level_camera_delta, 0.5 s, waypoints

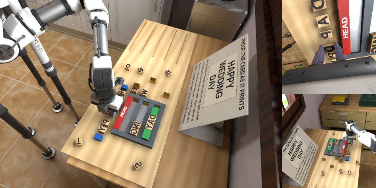R -90 663 353, -1 100 1, 94 1 -34, 29. Base. Camera 710, 6 82 56, 100 -7 0

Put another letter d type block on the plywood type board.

R500516500500500500511 B500500500
